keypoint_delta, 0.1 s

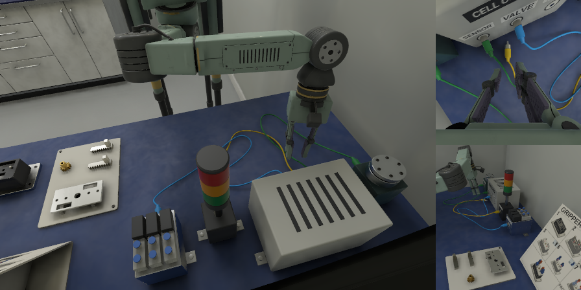R 184 462 357, -4 97 -26, -99 1 17, 27. Base. Camera 1394, -3 77 63, 100 4 0

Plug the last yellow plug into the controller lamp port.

R500500497499500499499500498 B500500500
